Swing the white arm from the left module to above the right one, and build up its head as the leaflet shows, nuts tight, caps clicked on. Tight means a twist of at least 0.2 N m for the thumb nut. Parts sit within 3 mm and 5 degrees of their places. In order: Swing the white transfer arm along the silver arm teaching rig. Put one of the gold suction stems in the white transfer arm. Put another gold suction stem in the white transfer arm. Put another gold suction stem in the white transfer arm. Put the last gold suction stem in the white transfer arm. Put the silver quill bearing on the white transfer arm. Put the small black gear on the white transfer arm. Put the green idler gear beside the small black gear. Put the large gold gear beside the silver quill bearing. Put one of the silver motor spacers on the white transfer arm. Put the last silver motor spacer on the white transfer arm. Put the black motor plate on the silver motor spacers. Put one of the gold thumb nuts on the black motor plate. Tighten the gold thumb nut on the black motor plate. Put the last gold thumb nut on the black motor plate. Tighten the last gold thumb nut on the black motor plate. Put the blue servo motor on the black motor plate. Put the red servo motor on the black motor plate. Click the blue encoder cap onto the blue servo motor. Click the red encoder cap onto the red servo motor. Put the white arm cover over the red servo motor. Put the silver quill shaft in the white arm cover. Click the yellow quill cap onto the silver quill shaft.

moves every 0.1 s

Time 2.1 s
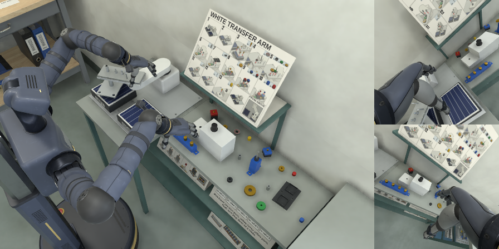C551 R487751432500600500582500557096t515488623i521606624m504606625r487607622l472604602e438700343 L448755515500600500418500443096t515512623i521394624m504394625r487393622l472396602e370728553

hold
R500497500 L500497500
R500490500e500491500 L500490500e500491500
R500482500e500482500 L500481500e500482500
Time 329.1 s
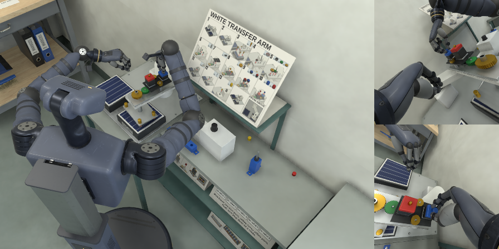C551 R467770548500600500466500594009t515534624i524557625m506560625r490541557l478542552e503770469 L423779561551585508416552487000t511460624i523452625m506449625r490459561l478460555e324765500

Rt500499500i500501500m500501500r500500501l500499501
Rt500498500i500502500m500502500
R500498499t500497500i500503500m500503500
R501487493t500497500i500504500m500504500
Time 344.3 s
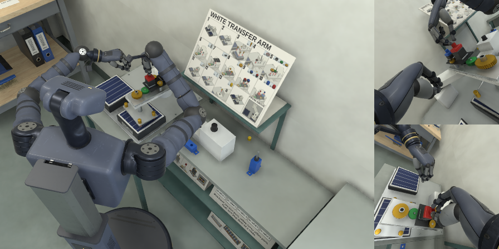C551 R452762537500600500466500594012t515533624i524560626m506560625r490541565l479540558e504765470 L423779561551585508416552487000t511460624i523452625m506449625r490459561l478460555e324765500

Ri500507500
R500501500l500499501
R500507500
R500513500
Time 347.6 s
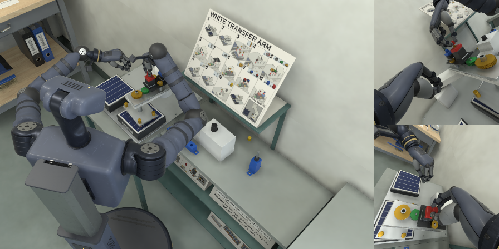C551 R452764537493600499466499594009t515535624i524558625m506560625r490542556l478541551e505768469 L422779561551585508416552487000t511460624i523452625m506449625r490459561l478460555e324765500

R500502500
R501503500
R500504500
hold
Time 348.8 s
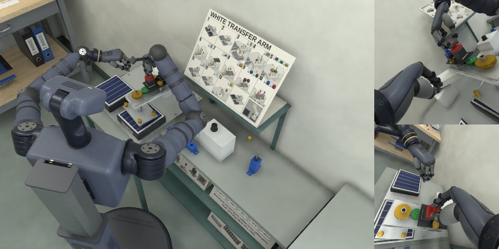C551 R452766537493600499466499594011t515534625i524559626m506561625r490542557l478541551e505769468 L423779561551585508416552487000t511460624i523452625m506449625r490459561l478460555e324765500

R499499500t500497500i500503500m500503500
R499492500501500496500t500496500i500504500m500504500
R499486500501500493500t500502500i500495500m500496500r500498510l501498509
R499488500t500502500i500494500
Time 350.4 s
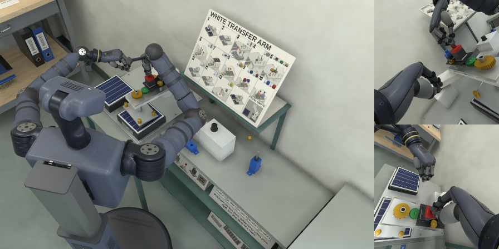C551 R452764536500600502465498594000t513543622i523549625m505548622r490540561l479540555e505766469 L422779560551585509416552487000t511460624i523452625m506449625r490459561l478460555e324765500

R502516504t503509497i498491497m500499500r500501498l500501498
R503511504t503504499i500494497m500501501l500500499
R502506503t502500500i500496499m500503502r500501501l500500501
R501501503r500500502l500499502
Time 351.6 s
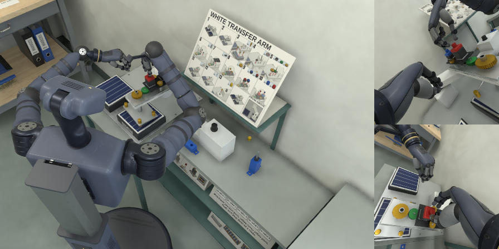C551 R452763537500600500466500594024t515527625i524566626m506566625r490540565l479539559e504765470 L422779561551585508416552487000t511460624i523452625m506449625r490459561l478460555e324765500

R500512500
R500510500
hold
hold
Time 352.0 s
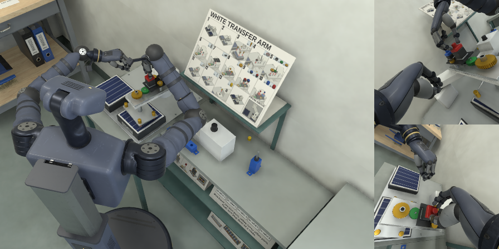C551 R452766537500600500466500594025t515527625i523567626m506566625r490540566l479539559e504767469 L423779561551585508416552487000t511460624i523452625m506449625r490459561l478460555e324765500

hold
Rt500506500i500494500m500495500
hold
Rt500506500i500494500m500495500
Rt500501500i500494500m500494500
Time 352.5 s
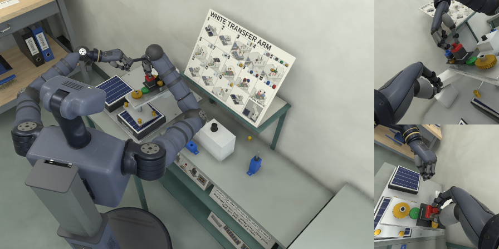C551 R452766537500600500466500594015t515531625i523561626m506561625r490540566l479539559e505767469 L423779561551585508416552487000t511460624i523452625m506449625r490459561l478460555e324765500

Ri500494500m500495500
R500500500t500500499i500494499m500499499
R500497500t500506499i500498499m500498499
R500494499t501513497i499496498m500495498r500500498l500501499
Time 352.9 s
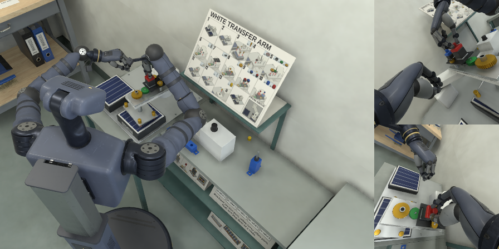C551 R452766537500600500466500594012t515530625i524556626m507559625r490540566l479539559e504767469 L422779561551585508416552487000t511460624i523452625m506449625r490459561l478460555e324765500

R500494499t501516496i499495498m499493498r500500497l501500497
Rt501516495i498493498m499491496l501500497
Rt501517494i498492497m499490495r500500497l501500497
Rt501518494i498491497r500500497
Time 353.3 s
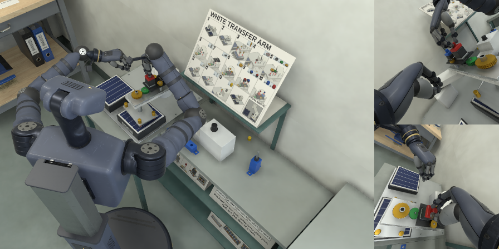C551 R452765537500600500466500594009t515533625i524556626m506559626r490540563l479539556e504766470 L423779561551585508416552487000t511460624i523452625m506449625r490459561l478460555e324765500

Rl500500498
Rr500500497l500500498
R500499500l500500498
R500500500
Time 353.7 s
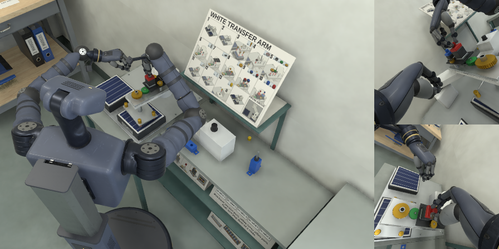C551 R452765537500600500466500594009t515533625i524556626m506559626r491540559l479539554e504766470 L423779561551585508416552487000t511460624i523452625m506449625r490459561l478460555e324765500

R500500499r499501498l500501498
R500500499t501513496i499494498m500492497r500501498l500501499
Rt500505499i500498499m500497499r501500500l500500501
Rt500499500i500501500m500501500r500499501l500499501
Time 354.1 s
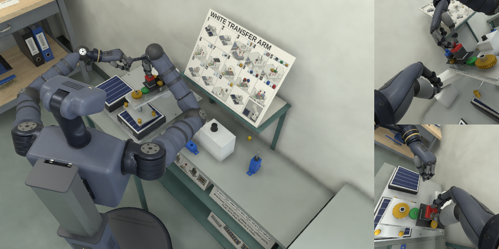C551 R452765537500600500466500594010t515533625i524556626m506559626r491541558l479540552e504767470 L423779561551585508416552487000t511460624i523452625m506449625r490459561l478460555e324765500

Rt500498500i500502500m500502500
R501497499t500497500i500503500m500503500
R503486497500501500500t500497500i500504500m500504500
R508477493500502500500i499505500r500500502l501500502
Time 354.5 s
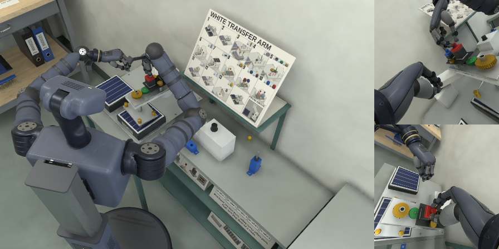C551 R453763537500600500466500594017t515529625i524559626m506562626r490540559l478539553e505765470 L423779561551585508416552487000t511460624i523452625m506449625r490459561l478460555e324765500

R521486482500505500500t500491499i499512500m500510499r500500503
R534505471500509500500t500493499i500511500r500500503l500501504e534504476
R537522467500512500500l500500504e541511466
R534533468499513500500t500499500r500500502e535518463
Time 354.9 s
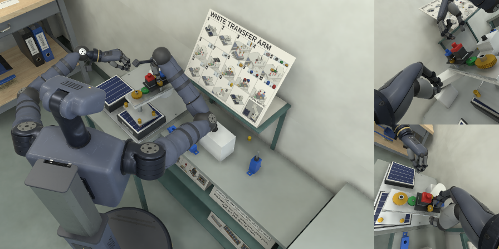C551 R464763526500600501478499598035t515522624i524571626m506572625r490540562l479540557e516766461 L423779561551585508416552487000t511460624i523452625m506449625r490459561l478460555e324765500

R528541472499513500500r500500502
R525542475499514500500r500500502l500500501
R527541476499515500500r500500502l500500501
R530538477500517500500r500500502
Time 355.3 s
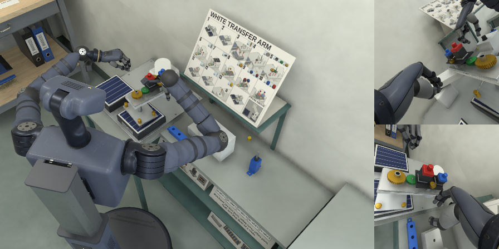C551 R476781515500600500499500600035t515522624i524572626m506572625r490540564l479539559e526776444 L422779561551585508416552487000t511460624i523452625m506449625r490459561l478460555e324765500

R531532479500518500500
R530525481500519499500
R529517485499519499500
R529512488499519500500
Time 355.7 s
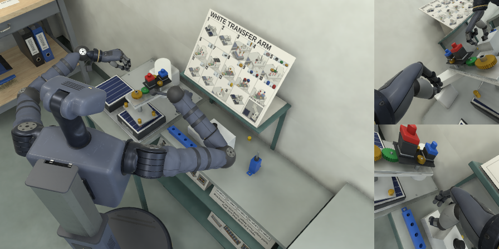C551 R489792506500600500526500596035t515522624i524572626m506572625r490540566l479539559e532780430 L423779561551585508416552487000t511460624i523452625m506449625r490459561l478460555e324765500

R532508491500519500500
R533506493500519499500
R534503490500519499500
R534501483499519500500
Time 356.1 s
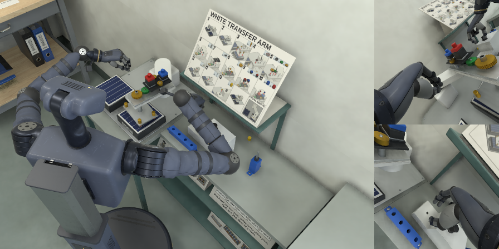C551 R503795502500600500553500585035t515522624i524572626m506572625r490540566l479539559e536779422 L423779561551585508416552487000t511460624i523452625m506449625r490459561l478460555e324765500

R534500473500519500500
R535500465500519500500
R537498463500519500500
R538498467499518500500e514471462
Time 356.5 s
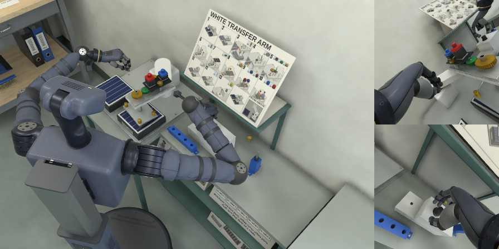C551 R518794488500600501574500567035t515522624i524572626m506572625r490540566l479539559e541772406 L423779561551585508416552487000t511460624i523452625m506449625r490459561l478460555e324765500

R533503480499516499500e509477474
R526507493499513499500
R515506499500508500500
R505502500500503500500
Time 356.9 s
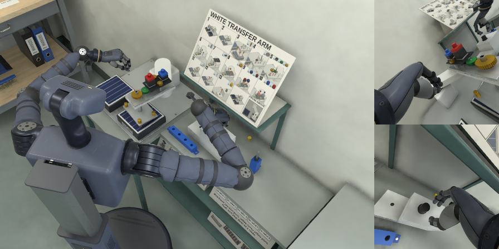C551 R529796483500600500586500552035t515522624i524572626m506572625r490540566l479539559e543766399 L423779561551585508416552487000t511460624i523452625m506449625r490459561l478460555e324765500

hold
hold
R495504508
R491508516
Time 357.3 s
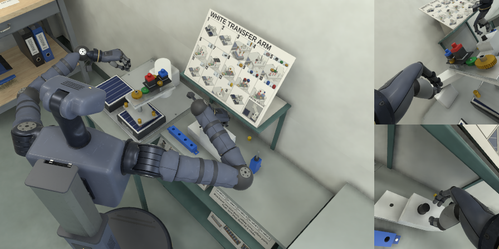C551 R529797484500600500586500551035t515522624i524572626m506572625r490540566l479539559e543768401 L423779561551585508416552487000t511460624i523452625m506449625r490459561l478460555e324765500

R492511515
R496513508
R498513503
R499513500t500504500i500495500m500496500
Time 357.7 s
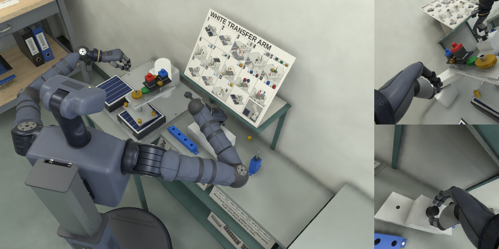C551 R527802488500600500586500551035t515522624i524572626m506572625r490540566l479539559e541774405 L422779561551585508416552487000t511460624i523452625m506449625r490459561l478460555e324765500

R500508500t500505500i500494500m500490500
R500503500t500505500i500494500m500495500
Rt500504500i500494500m500495500
Rt500504500m500501500
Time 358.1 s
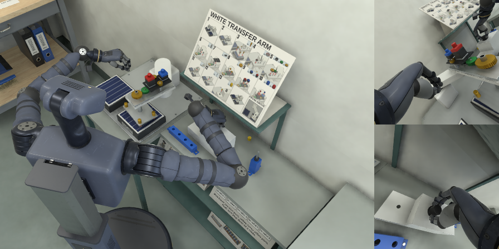C551 R527804488500600500586500551024t515527624i524565626m506566626r490540566l479539559e540774405 L423779561551585508416552487000t511460624i523452625m506449625r490459561l478460555e324765500

Rt500501500i500498500m500499500
Rt501513496i499493497m500493497r500501499l500500499
Rt502525491i498487495m500486494r500500497l501500497
Rt502521493i498489496m500488495
Rt502521493i498489497r500500497l501501497
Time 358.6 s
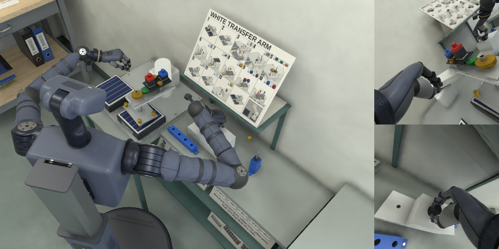C551 R527804488500600500586500551020t515529624i524563625m507565625r490540563l479539557e540774405 L423779561551585508416552487000t511460624i523452625m506449625r490459561l478460555e324765500

Rt502521493m499488496r500500497l501500498
Rr500500497l500500498
Rr500500497l500500498
hold
R500499500t502519494i498490497m500489496r500501497l500501498
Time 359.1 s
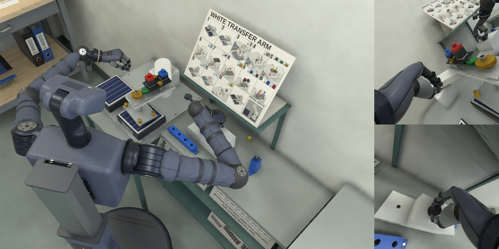C551 R527804488500600500586500551020t515529624i524563625m506565625r491540559l479540554e540774405 L423779561551585508416552487000t511460624i523452625m506449625r490459561l478460555e324765500

Rm500490496l500501498
Rt502518494i498491497
Rr499501499l500501499
Rt502517495m499491496l500501499
Rr499501499e504491500
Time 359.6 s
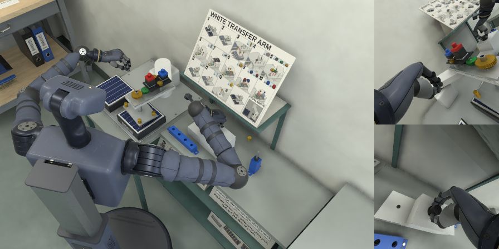C551 R527804488500600500586500551020t515529624i524563625m507565625r490541557l478541551e540774405 L423779561551585508416552487000t511460624i523452625m506449625r490459561l478460555e324765500

Rt502518494r500502499e508481500
Re509476500
Rt502520494m500490496e508476500
Rt502521493i499490497e507477500
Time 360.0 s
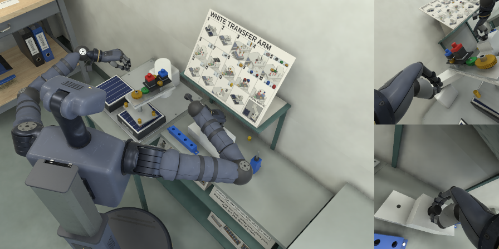C551 R527804488500600500586500551020t515529624i524563625m506564625r490543556l478542551e544765405 L423779561551585508416552487000t511460624i523452625m506449625r490459561l478460555e324765500

Rm500489496e505480501
Re504482501
Re504482501
Re503483502
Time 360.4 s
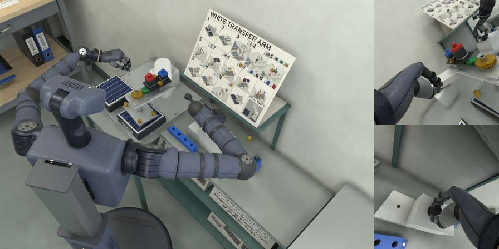C551 R527804488500600500586500551020t516529624i525562625m506564625r490543556l478542551e546757405 L423779561551585508416552487000t511460624i523452625m506449625r490459561l478460555e324765500

Re503485500
R500499499e502485501
Re502488500
Rt501520494m499490496e501488502
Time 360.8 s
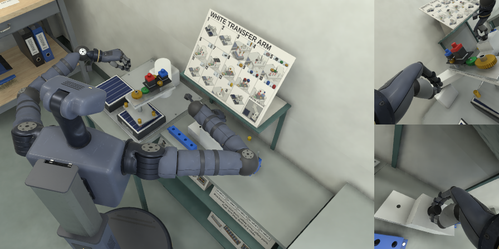C551 R527804488500600500586500551020t516529624i525562625m506565625r490543556l478542551e547751406 L423779561551585508416552487000t511460624i523452625m506449625r490459561l478460555e324765500

hold
hold
hold
R500487500t502518494i498491497
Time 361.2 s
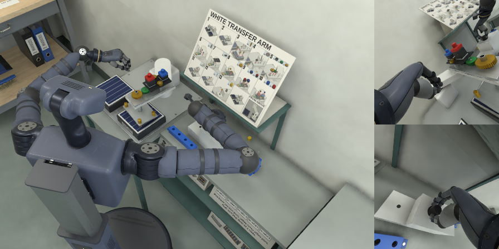C551 R527804488500600500586500551019t515529624i525562625m506565625r490543556l478542551e547749406 L423779561551585508416552487000t511460624i523452625m506449625r490459561l478460555e324765500

R497475501500499500500
R481472505500496500500e500493512
R464477510500492500500
R453481514500488500500
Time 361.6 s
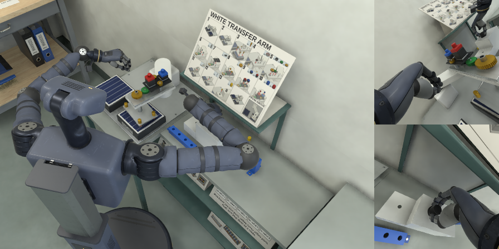C551 R519795490500600500583500556020t516529624i524562625m506564625r490543556l478542551e547747411 L423779561551585508416552487000t511460624i523452625m506449625r490459561l478460555e324765500

R450484516500486500500
R452482516500485500500
R457477516500483500500
R465471515500482500500
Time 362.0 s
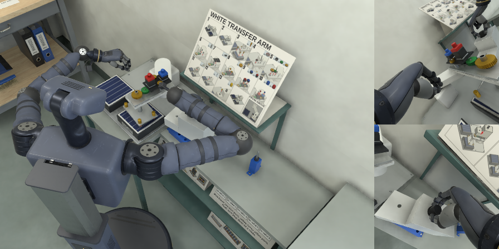C551 R499787498500600500568500574020t516529624i524562625m506564625r490543556l478542551e543748427 L423779561551585508415552487000t511460624i523452625m506449625r490459561l478460555e324765500

R474466514500482500500t501519494
R480465510500482501500
R483467507500481501500e499486505
R483471503500481500500e499486504
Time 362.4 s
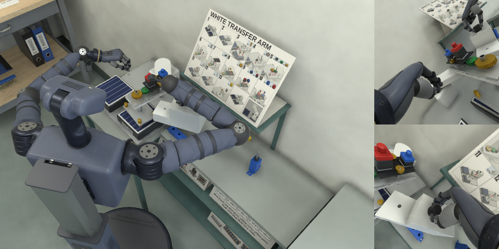C551 R489773503500600500545500589019t516529624i524562625m506564625r490543556l478542551e541744433 L423779561551585508416552487000t511460624i523452625m506449625r490459561l478460555e324765500

R480474500500482500500
R477477497500482500500
R474477496500481500500
R472475496500481501500
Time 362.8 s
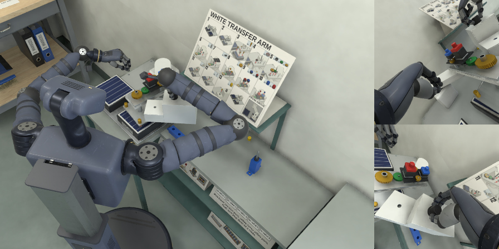C551 R480763502501600500519500598019t516529624i524562625m506564625r490543556l478542551e540740436 L423779561551585508416552487000t511460624i523452625m506449625r490459561l478460555e324765500

R471471500500482501500
R472465508500483500500
R473460516500484500500
R477456523500485501500
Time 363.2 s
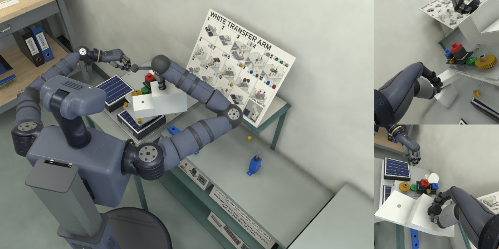C551 R468749505501600500493500600019t516529624i524562625m506564625r490543556l478542551e534734446 L423779561551585508416552487000t511460624i523452625m506449625r490459561l478460555e324765500

R481455526500486501500e478478525
R484456529500487500500t500519494e476477524
R485460533501487500500e474480524
R485466539501487500500e471484525
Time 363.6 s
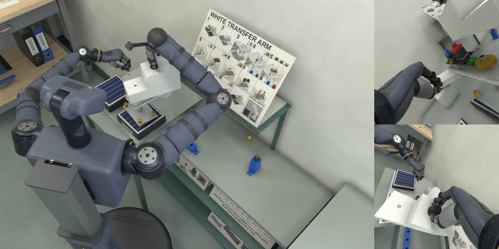C551 R461730518500600499473501596019t515529624i524562625m506564625r490543556l478542551e524725457 L423779561551585508416552487000t511460624i523452625m506449625r490459561l478460555e324765500

R486475544501488500500e469486524
R487488544500490500500
R490498539501491500500
R494506524
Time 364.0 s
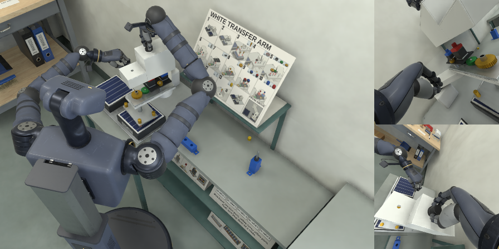C551 R455724537500600499457501590019t515529624i524562625m506564625r490543556l478542551e511721467 L422779561551585508416552487000t511460624i523452625m506449625r490459561l478460555e324765500

R498509509501498500500
R501506500
hold
hold
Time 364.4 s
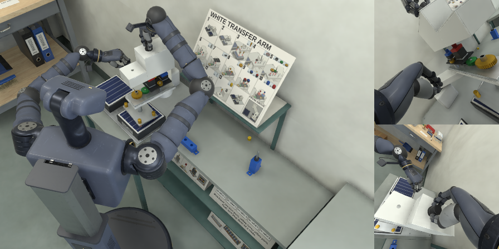C551 R455727539500600500456500590019t515529624i524562625m506565625r490543556l478542551e510722468 L423779561551585508416552487000t511460624i523452625m506449625r490459561l478460555e324765500

hold
R499505500501500501500
R499512499
R500519499
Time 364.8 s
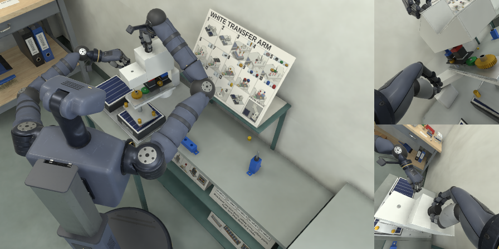C551 R455730539500600501456499590019t515529624i524562625m506565625r490543556l478542551e511724468 L422779561551585508416552487000t511460624i523452625m506449625r490459561l478460555e324765500

R500525499
R499528499
R500527499
R500522499
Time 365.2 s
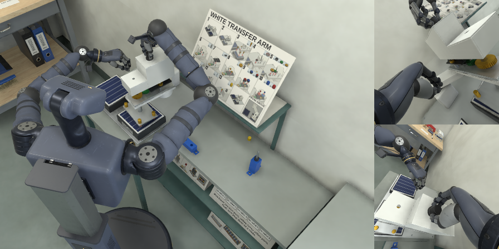C551 R455741539500600501456499590019t515529624i524562625m506565625r490543556l478542551e515732467 L423779561551585508416552487000t511460624i523452625m506449625r490459561l478460555e324765500

R500517499e505508497
R500514500e504506498
R500514500e504506498
R499515499
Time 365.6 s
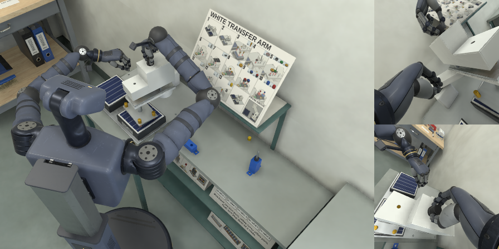C551 R455748539500600501456499590019t515529624i524562625m506565625r490543556l478542551e517735466 L422779561551585508416552487000t511460624i523452625m506449625r490459561l478460555e324764500

R500514499
R500508499
hold
hold
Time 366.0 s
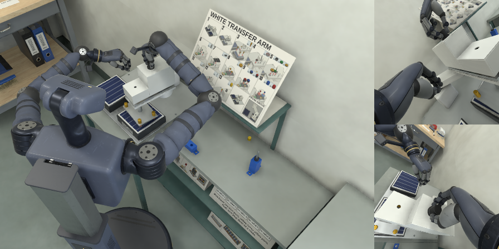C551 R455753539500600501456499590019t515529624i524562625m506565625r490543556l478542551e518737465 L423779561551585508416552487000t511460624i523452625m506449625r490459561l478460555e324764500

hold
R500499500
hold
R497499499500500499500
